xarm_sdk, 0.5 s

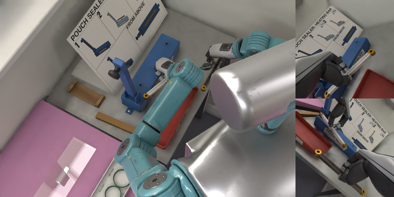R 406 -233 70, 0 0 -100, 89 46 0, 9, tips 15 34 124, 20 58 126, 4 58 125. L 449 -45 95, -1 1 -100, -99 -12 1, 9, tips 16 -34 124, 22 -58 125, 5 -58 125. Base. Camera -54 350 1294, 36 -23 -91, -55 -84 -1
right.set_servo_cartesian([405.6, -232.9, 70.4, 180.0, 0.0, 117.2])
right.set_gripper_position(78)
right.move_thumb(14.8, 34.1, 124.1)
right.move_index(20.3, 57.8, 125.6)
right.move_middle(4.3, 58.1, 125.4)
left.set_servo_cartesian([448.7, -45.2, 95.4, 179.4, 0.5, -82.9])
left.set_gripper_position(78)
left.move_thumb(15.8, -34.1, 124.0)
left.move_index(21.8, -58.0, 125.0)
left.move_middle(4.7, -57.8, 125.3)
base.move(0.0, 0.0, 0.0)

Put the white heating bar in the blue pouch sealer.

right.set_servo_cartesian([405.7, -232.8, 70.7, 180.0, -0.2, 117.2])
right.set_gripper_position(0)
right.move_thumb(15.4, 49.2, 119.1)
right.move_index(19.9, 47.0, 121.7)
right.move_middle(4.0, 52.5, 123.3)
left.set_servo_cartesian([530.5, -49.3, 101.0, 179.9, 0.1, -65.1])
left.set_gripper_position(0)
left.move_thumb(17.2, -49.2, 118.4)
left.move_index(20.8, -48.1, 121.3)
left.move_middle(4.8, -50.9, 122.4)
